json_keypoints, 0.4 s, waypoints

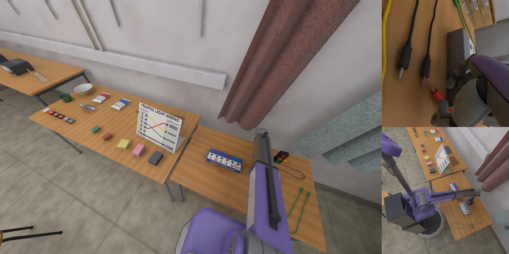R 632 -86 18, -37 28 -89, -60 -80 0, 8, tips 17 29 104, 18 67 105, 7 36 87, -8 32 78, -18 32 70. Base. Head 23 49. Camera 29 201 927, 61 26 -75, 39 -92 0
{"arm": {"points": [676.9, -118.8, 124.1, 640.6, -74.7, 17.7, 624.0, -96.9, 17.7], "thumb": [17.4, 28.6, 104.0], "index": [17.6, 66.7, 105.1], "middle": [6.6, 36.0, 86.8], "ring": [-8.5, 31.8, 78.2], "little": [-18.1, 32.3, 70.4]}, "base": [0.0, 0.0, 0.000], "head": [0.401, 0.849]}

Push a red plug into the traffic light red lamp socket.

{"arm": {"points": [675.5, -118.5, 119.0, 639.5, -74.7, 12.3, 622.8, -97.3, 12.4], "thumb": [17.4, 28.5, 104.0], "index": [17.6, 66.5, 105.1], "middle": [6.5, 36.0, 86.9], "ring": [-8.5, 31.6, 77.7], "little": [-18.2, 32.1, 70.9]}, "base": [0.0, 0.2, 0.000], "head": [0.399, 0.849]}
